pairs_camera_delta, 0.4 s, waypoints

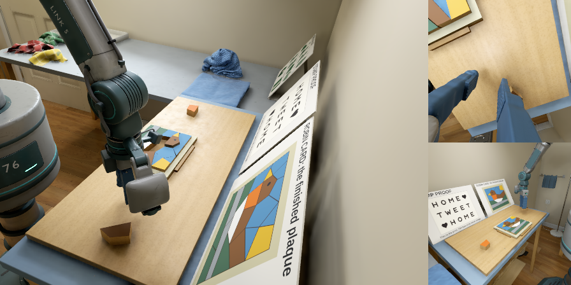R -185 121 615, -9 81 58, 52 54 -66, 42. Camera 554, 9 -81 -58

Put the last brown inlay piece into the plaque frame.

position x=-2 y=+55 z=-61 rotation rx=-1.5 ry=+9.1 rz=+7.1
